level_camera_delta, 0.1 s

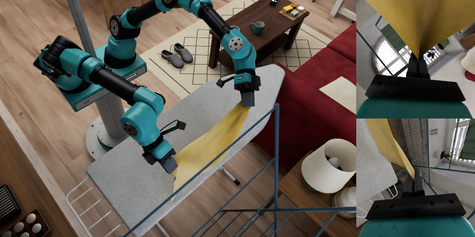R -20 826 362, 49 76 -41, 52 -64 -57, 2. L 257 823 608, 6 43 -90, 65 67 36, 2. Camera 2008, 0 83 55, 100 0 0

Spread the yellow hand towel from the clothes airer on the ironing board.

R498504502500500500498 L498504502500500501499
